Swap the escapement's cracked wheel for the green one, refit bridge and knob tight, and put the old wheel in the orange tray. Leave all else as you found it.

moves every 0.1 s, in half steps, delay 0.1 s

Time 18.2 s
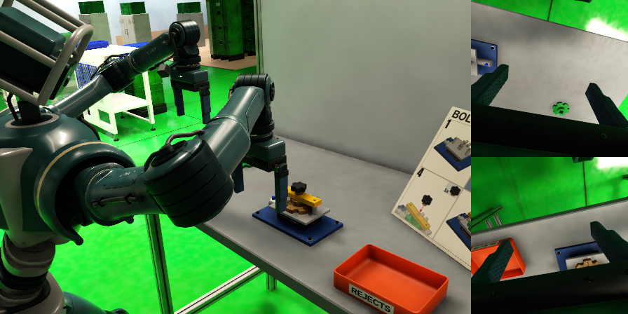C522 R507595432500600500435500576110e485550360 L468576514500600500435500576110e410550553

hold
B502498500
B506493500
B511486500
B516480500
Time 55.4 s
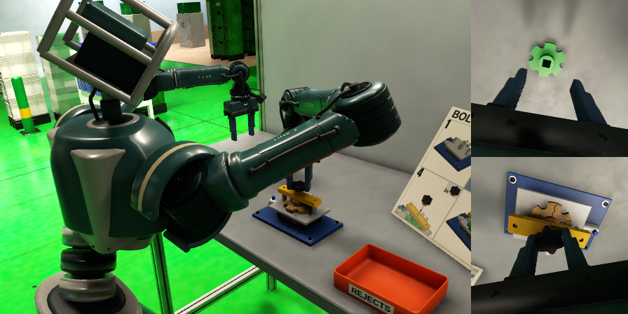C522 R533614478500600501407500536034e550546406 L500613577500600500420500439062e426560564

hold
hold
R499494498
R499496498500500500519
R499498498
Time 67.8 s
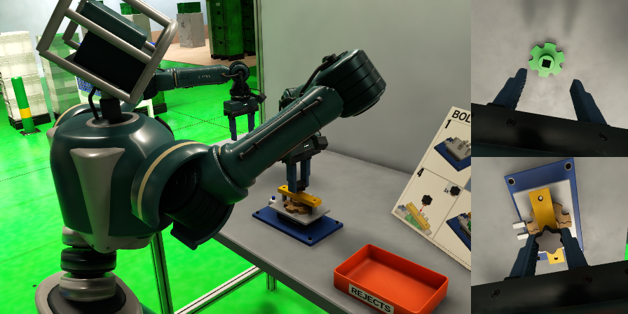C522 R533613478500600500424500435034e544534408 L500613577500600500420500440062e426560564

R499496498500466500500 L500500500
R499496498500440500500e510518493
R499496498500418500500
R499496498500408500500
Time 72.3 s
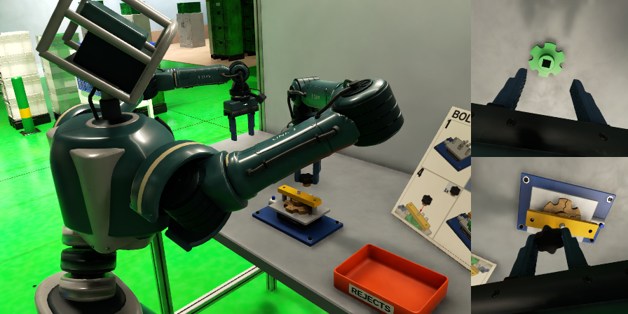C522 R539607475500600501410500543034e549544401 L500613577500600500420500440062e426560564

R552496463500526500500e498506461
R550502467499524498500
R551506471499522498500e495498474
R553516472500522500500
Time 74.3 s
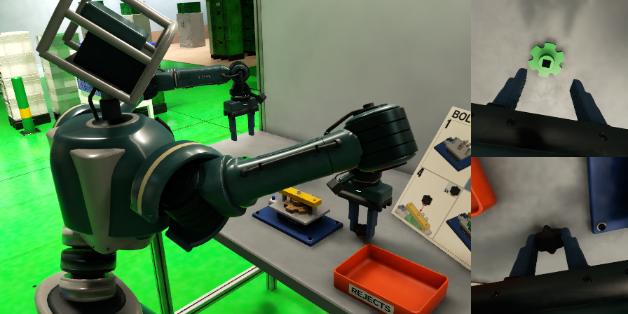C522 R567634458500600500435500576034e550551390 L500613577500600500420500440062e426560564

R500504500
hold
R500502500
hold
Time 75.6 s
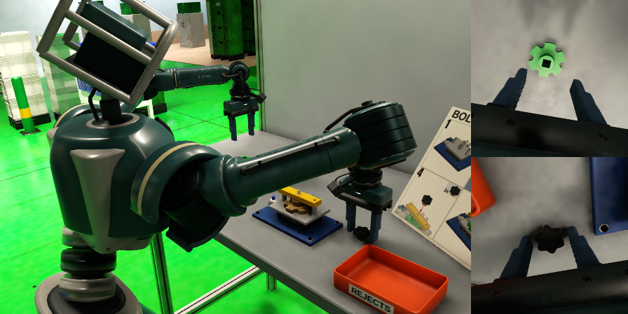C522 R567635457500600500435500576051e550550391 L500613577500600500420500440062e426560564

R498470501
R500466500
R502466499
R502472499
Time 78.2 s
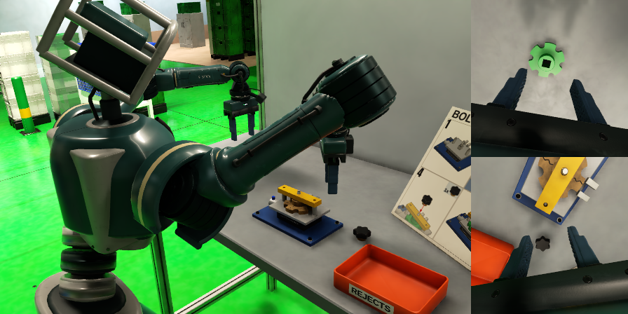C522 R550608468501600500512500599051e543534395 L500613577500600500420500440062e426560564

R470498520500530500503
R472502519500532500500e502500518
R471504517500534500497e505508516
R472504516500536500500e505506516
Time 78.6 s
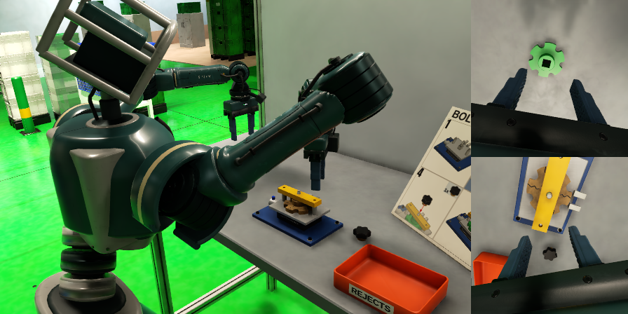C522 R543608472501600499536500593054e543534399 L500613577500600500420500440062e426560564

R473504518500538500496e507508517
R473506518501538502500
R475506517501536502500
R478506514500532500500e502502518
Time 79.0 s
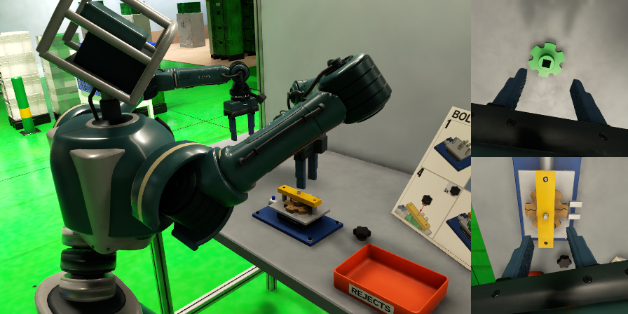C522 R537609476500600500561500579047e544535403 L500613577500600500420500440062e426560564

R482508512500528500497e510514512
R488512508500520500500
R493512504500512500500
R497514502500506500500
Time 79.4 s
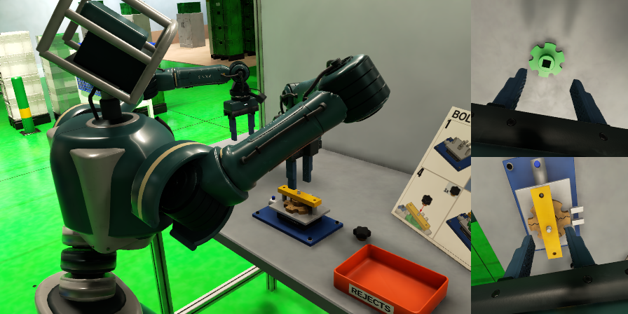C522 R533611478500600499574500567044e545536406 L500613577500600500420500440062e426560564

R498516501
R500520500
R500524500500500500503
R500524500
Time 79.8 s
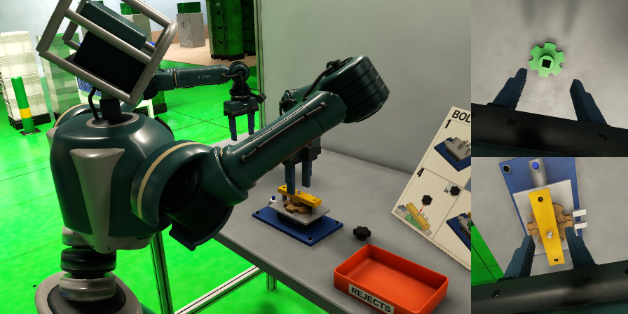C522 R533615478500600499576500565045e545537408 L500613577500600500420500440062e426560564

R500522500500500500495
R500516500
R500510500
R502506499
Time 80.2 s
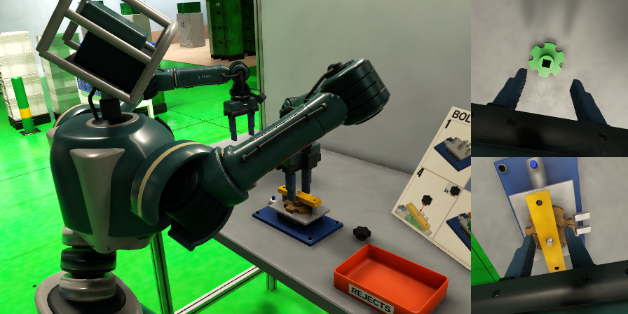C522 R533619478500600499576500565042e546538409 L500613577500600500420500440062e426560564

hold
hold
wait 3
R500500500502500499460
R500500500502500499460
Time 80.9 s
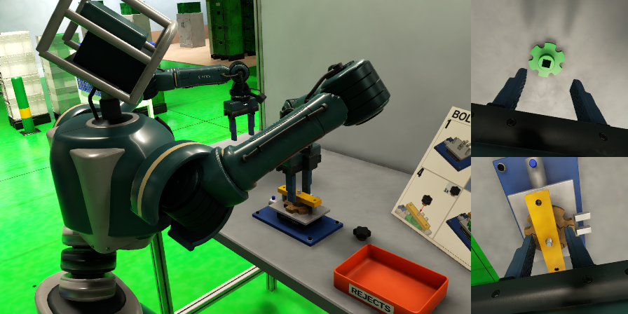C522 R533619478500600499576500565042e546538409 L500613577500600500420500440062e426560564

R500500500500500500464
hold
hold
hold
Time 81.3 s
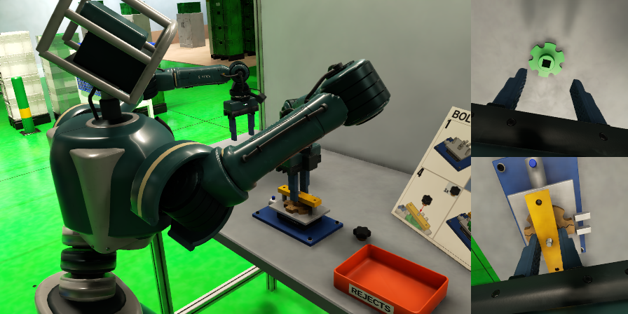C522 R533620478501600500576500565025e546538409 L500613577500600500420500440062e426560564

R500498500
R498496501
R500492500
R501488502e502504496
R501484502
R500484500
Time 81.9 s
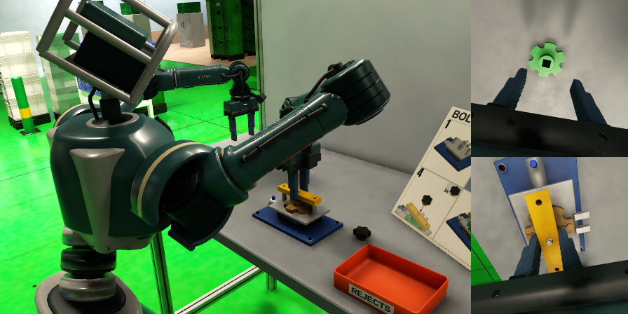C522 R533618478501600500576500565025e546538409 L500613577500600500420500440062e426560564

R500482500
R500480500
R500480500
R500480500
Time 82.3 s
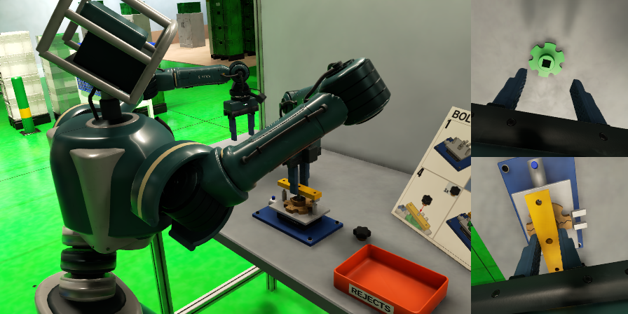C522 R533614478501600500576500565025e545537407 L500613577500600500420500440062e426560564

R500482500
R499486498
R497488499
R498492501
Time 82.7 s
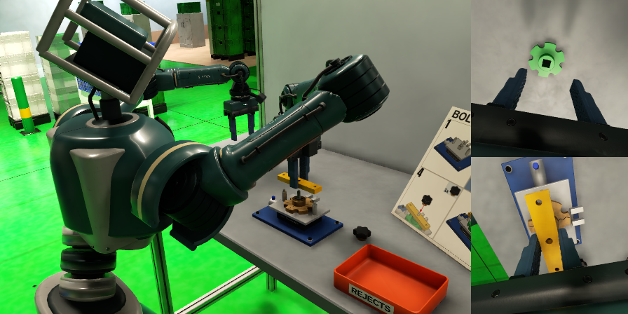C522 R533610478501600500576500565025e544536407 L500613577500600500420500440062e426560564

hold
R500498500
hold
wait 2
R493500493
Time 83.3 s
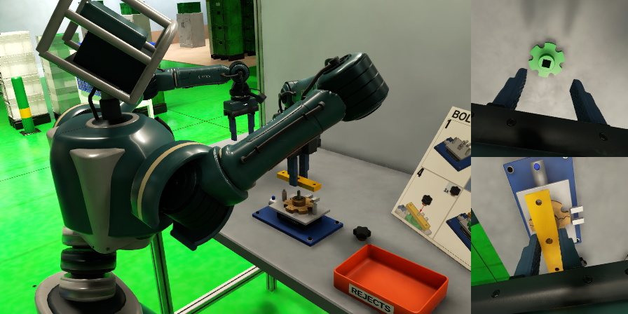C522 R533609478501600500576500565025e544535406 L500613577500600500420500440062e426560564

R483500485
R471498474
R462498468
R460500464
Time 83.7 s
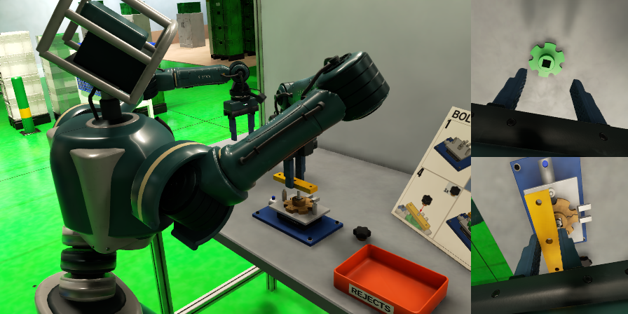C522 R530609476501600500576500565025e543534404 L500613577500600500420500440062e426560564

R461502466e497500478
R463506469
R464512471
R464522471
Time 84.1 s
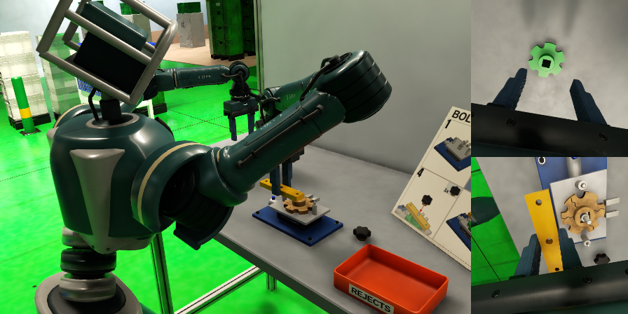C522 R521610468501600500576499565025e543533399 L500613577500600500420500440062e426560564

R465530473
R474534479
R483536485
R488538489
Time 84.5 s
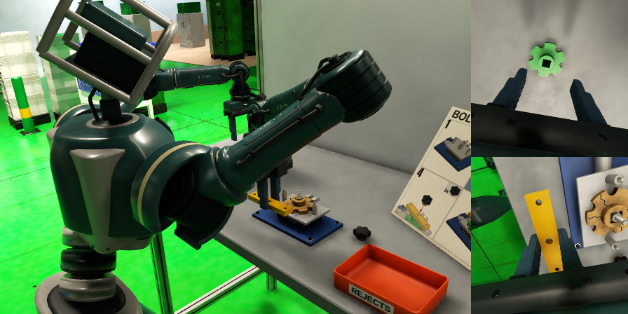C522 R514616462501600500576499565025e542533398 L500613577500600500420500440062e426560564

R491542494
R495546496e514518522
R496548498
R498544497
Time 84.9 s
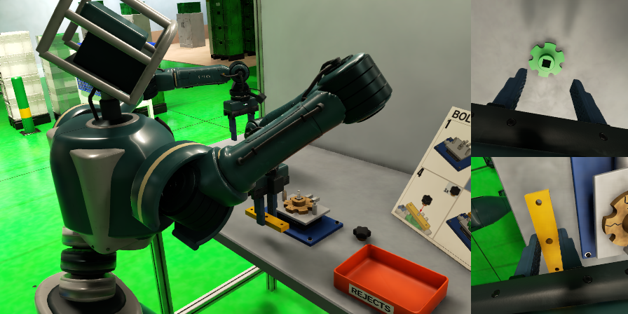C522 R512624460501600500576500565025e544536402 L500613577500600500420500440062e426560564

R499536498
R500524500
R500518500
R500514500e508514504
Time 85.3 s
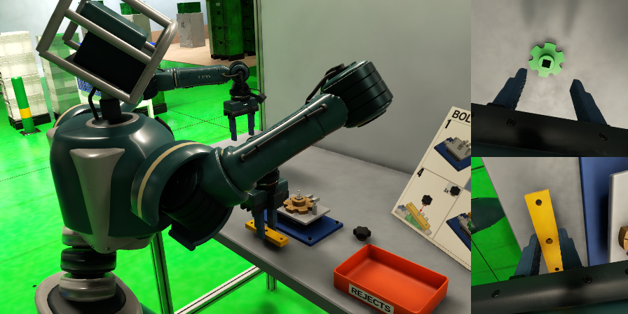C522 R511633460500600500576500565025e546538407 L500613577500600500420500440062e426560564

R499512498
R500508500e511520498
R500506500
hold
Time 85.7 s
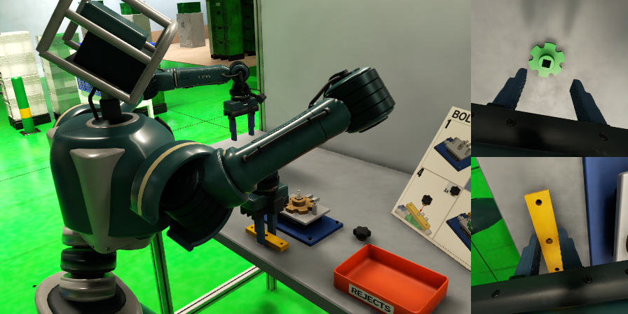C522 R511636460500600500576500565025e548542408 L500613577500600500420500440062e426560564

hold
hold
R500500500500500500517
Re502506496
hold
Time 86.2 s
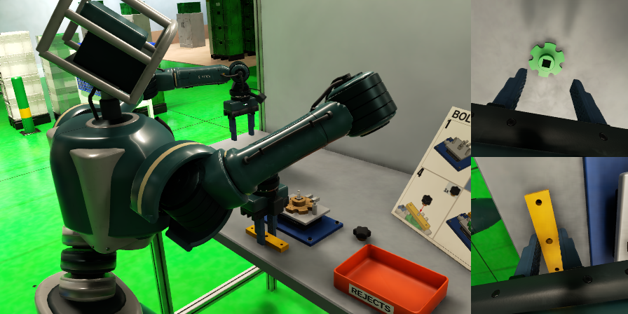C522 R511637460501600500576500565029e548543408 L500613577500600500420500440062e426560564

hold
R500496500
R499492498
R500486500
